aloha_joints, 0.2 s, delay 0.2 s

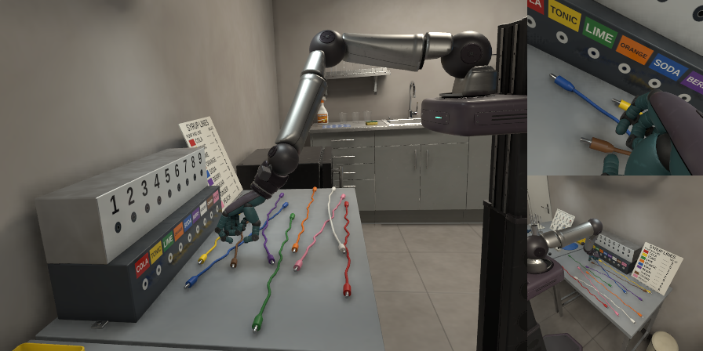R joints 11 82 36 80 44 -26 -52, 659 172 52, 3 26 -97, 99 -13 -1, 14, tips 17 27 107, 17 68 108, 6 44 74, -10 40 66, -22 39 60. Torso joints 913. Base. Camera 526 1064 416, 7 -97 -21, -100 -5 -7
[0.186, 1.435, 0.636, 1.389, 0.772, -0.462, -0.909, 0.15, 0.017, 0.027, 0.107, 0.017, 0.068, 0.108, 0.006, 0.044, 0.074, -0.010, 0.040, 0.066, -0.022, 0.039, 0.060, 0.913, 0.000, 0.000, 0.000]

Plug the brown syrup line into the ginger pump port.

[0.189, 1.501, 0.612, 1.282, 0.674, -0.277, -0.991, 0.15, 0.017, 0.026, 0.107, 0.017, 0.068, 0.108, 0.006, 0.044, 0.075, -0.010, 0.041, 0.067, -0.021, 0.040, 0.061, 0.913, 0.000, 0.000, 0.000]
